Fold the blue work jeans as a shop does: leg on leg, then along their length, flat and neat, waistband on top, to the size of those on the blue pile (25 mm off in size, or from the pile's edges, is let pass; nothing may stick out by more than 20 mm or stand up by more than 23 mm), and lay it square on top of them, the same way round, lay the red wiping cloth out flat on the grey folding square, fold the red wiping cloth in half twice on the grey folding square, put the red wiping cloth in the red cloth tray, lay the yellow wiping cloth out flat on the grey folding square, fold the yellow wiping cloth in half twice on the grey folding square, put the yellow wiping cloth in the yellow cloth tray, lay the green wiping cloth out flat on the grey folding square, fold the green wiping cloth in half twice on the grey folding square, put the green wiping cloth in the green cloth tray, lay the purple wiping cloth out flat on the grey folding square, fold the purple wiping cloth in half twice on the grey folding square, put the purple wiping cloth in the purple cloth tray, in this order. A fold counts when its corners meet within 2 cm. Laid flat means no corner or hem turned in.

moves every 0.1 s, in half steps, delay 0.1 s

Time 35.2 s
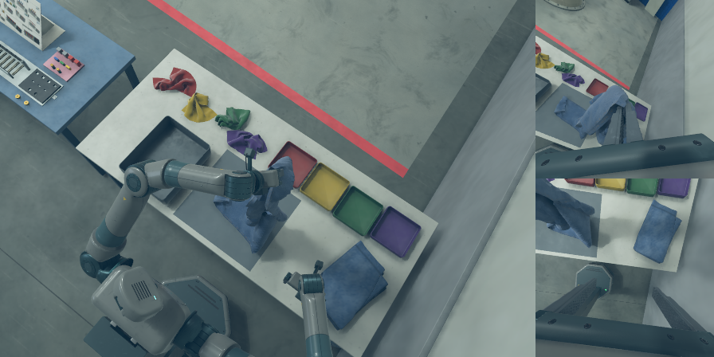C570 R549907284500600500581500441128e546831199 L523816371547576544587451493006e416803359

hold
hold
hold
hold
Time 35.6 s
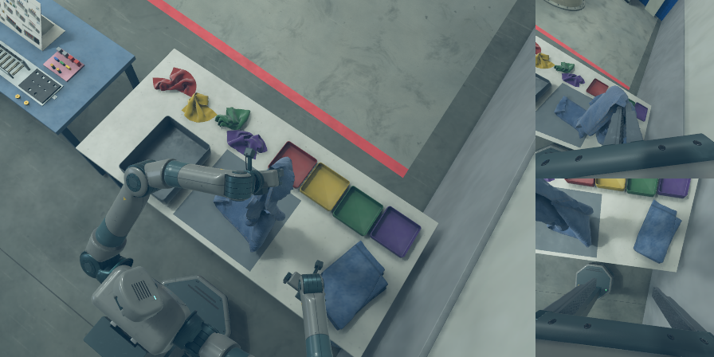C570 R549907284500600500581500441128e546831199 L523816371547576544587451493006e416803359

hold
hold
hold
hold
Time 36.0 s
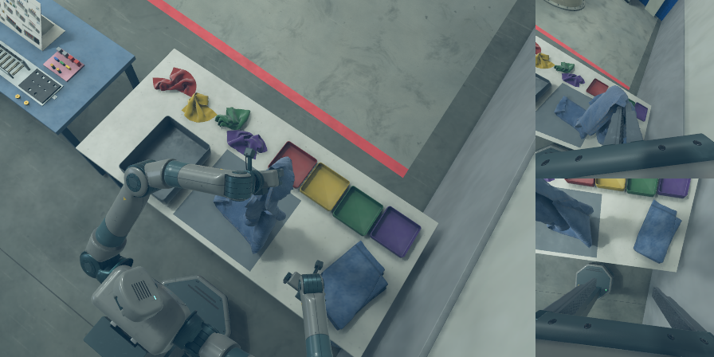C570 R549907284500600500581500441128e546831199 L523816371547576544587451493006e416803359

hold
hold
hold
hold
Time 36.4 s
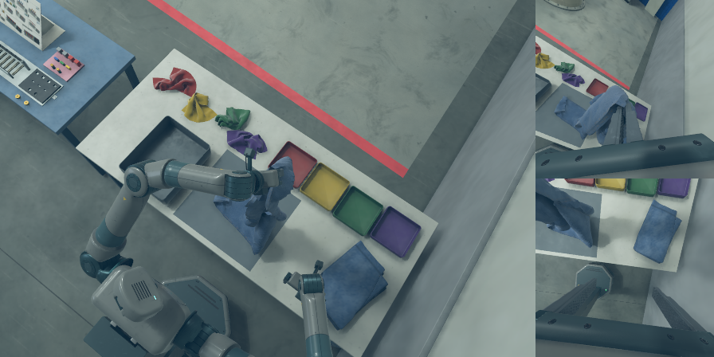C570 R549907284500600500581500441128e546831199 L523816371547576544587451493006e416803359

hold
hold
hold
hold
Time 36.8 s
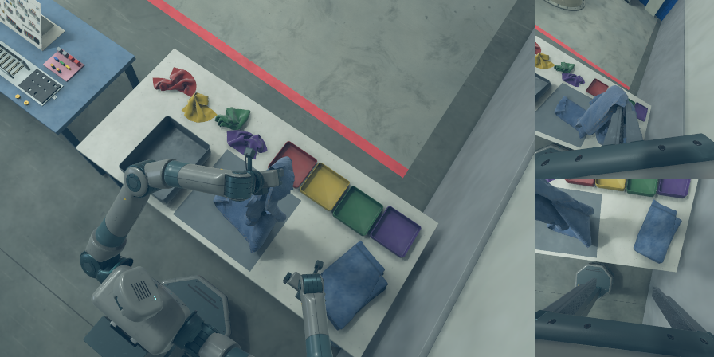C570 R549907284500600500581500441128e546831199 L523816371547576544587451493006e416803359

hold
hold
hold
hold
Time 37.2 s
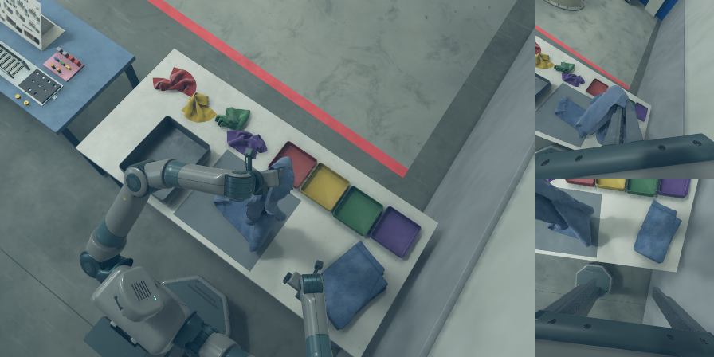C570 R549907284500600500581500441128e546831199 L523816371547576544587451493006e416803359

hold
hold
hold
hold
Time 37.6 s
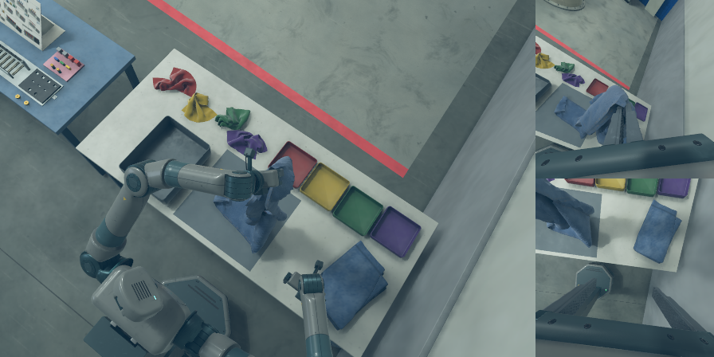C570 R549907284500600500581500441128e546831199 L523816371547576544587451493006e416803359

hold
hold
hold
hold
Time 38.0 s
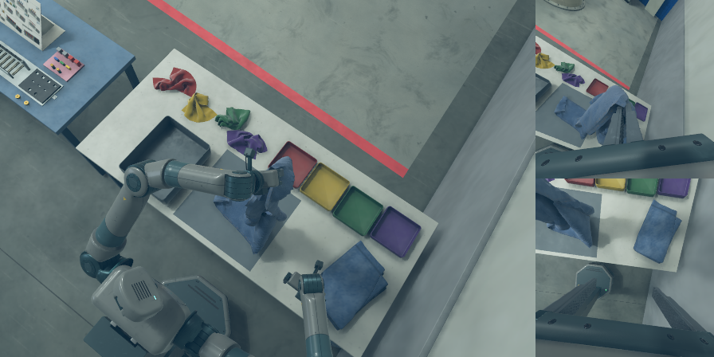C570 R549907284500600500581500441128e546831199 L523816371547576544587451493006e416803359

hold
hold
hold
hold
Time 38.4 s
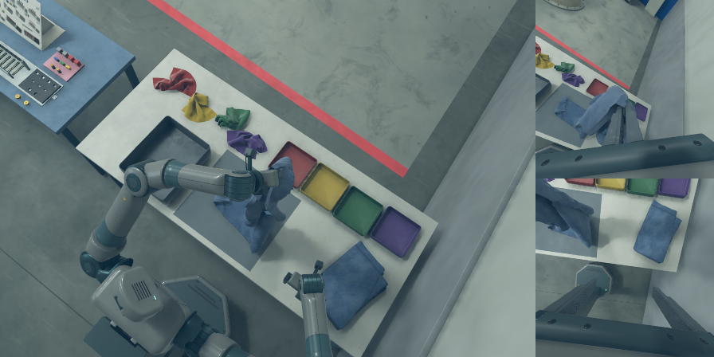C570 R549907284500600500581500441128e546831199 L523816371547576544587451493006e416803359

hold
hold
hold
hold
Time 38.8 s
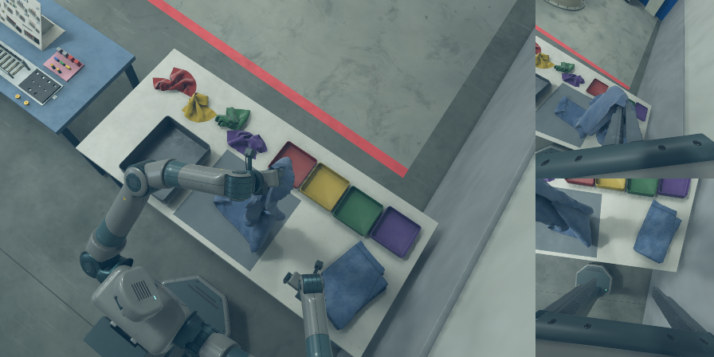C570 R549907284500600500581500441128e546831199 L523816371547576544587451493006e416803359

hold
hold
hold
hold
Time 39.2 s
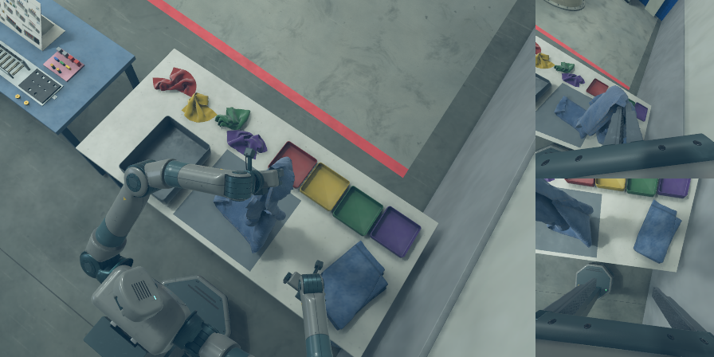C570 R549907284500600500581500441128e546831199 L523816371547576544587451493006e416803359

hold
hold
hold
hold
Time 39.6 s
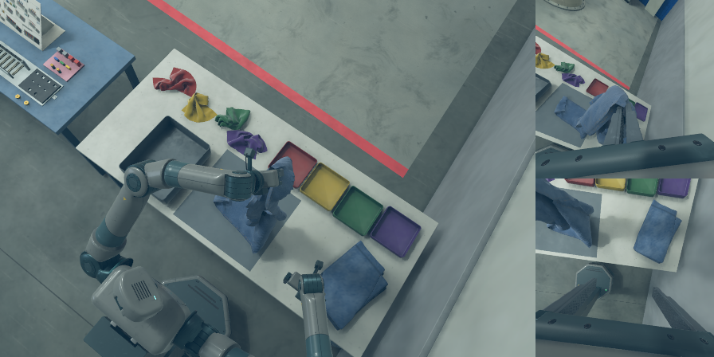C570 R549907284500600500581500441128e546831199 L523816371547576544587451493006e416803359

hold
hold
hold
hold
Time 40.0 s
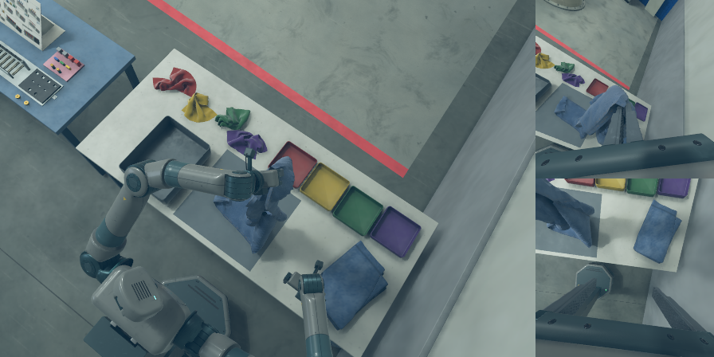C570 R549907284500600500581500441128e546831199 L523816371547576544587451493006e416803359

hold
hold
hold
hold
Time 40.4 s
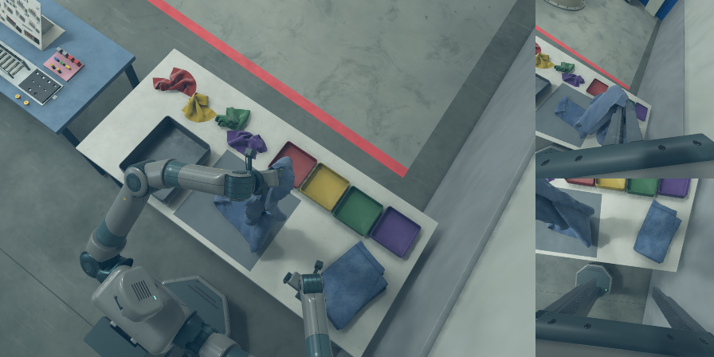C570 R549907284500600500581500441128e546831199 L523816371547576544587451493006e416803359

hold
hold
hold
hold
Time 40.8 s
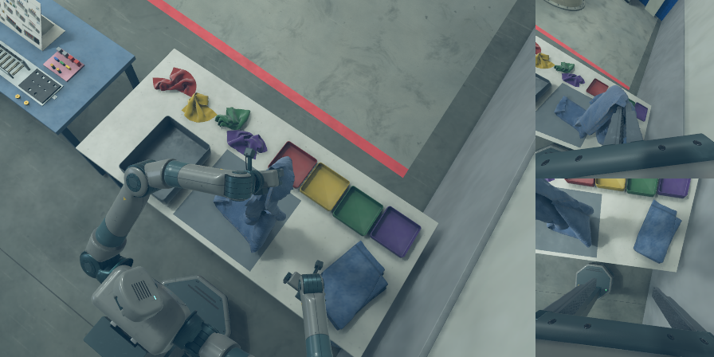C570 R549907284500600500581500441128e546831199 L523816371547576544587451493006e416803359

hold
hold
hold
hold
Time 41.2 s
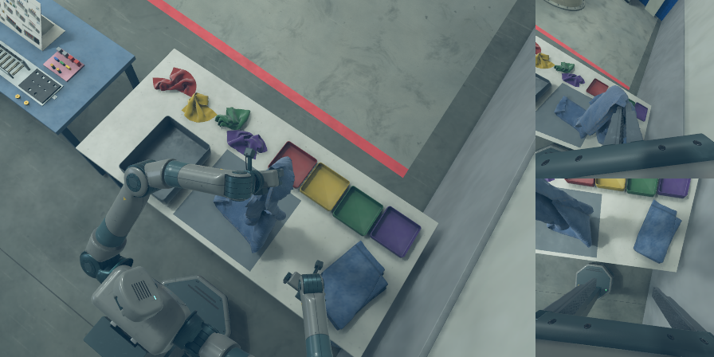C570 R549907284500600500581500441128e546831199 L523816371547576544587451493006e416803359

hold
hold
hold
hold
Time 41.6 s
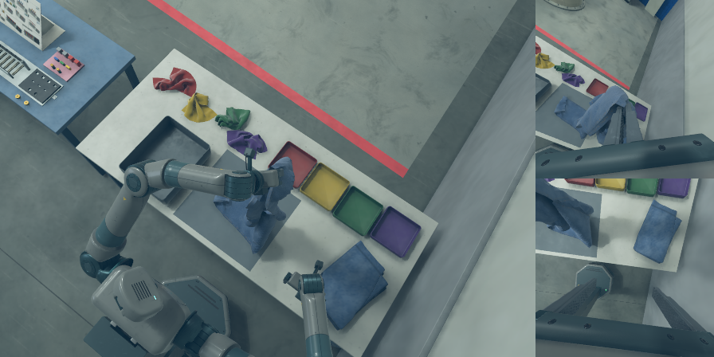C570 R549907284500600500581500441128e546831199 L523816371547576544587451493006e416803359

hold
hold
hold
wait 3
R493498499501502501500
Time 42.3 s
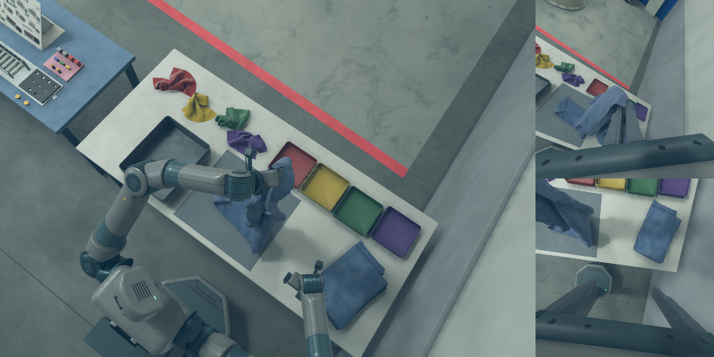C570 R549907284500600500581500441128e546831199 L523816371547576544587451493006e416803359

R490500502503506503500
R483504506506512508500
R478506510509518511500e501506496
R471508514511526515500
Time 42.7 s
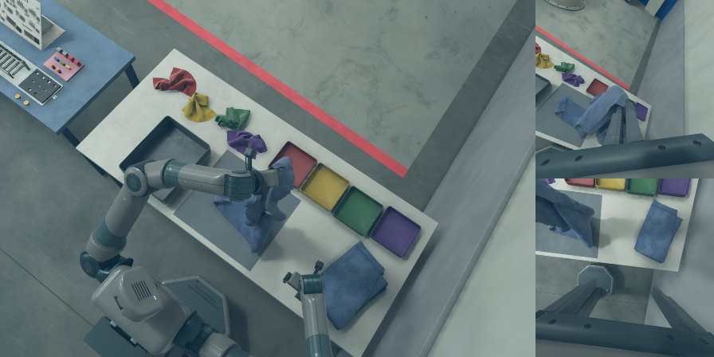C570 R548907284498600501579502439128e546831199 L523816371547576544587451493006e416803359

R464508519515532519500e499510489
R459510525517538523500
R453508530518546530500e502520480
R451506536519552536500e502524480
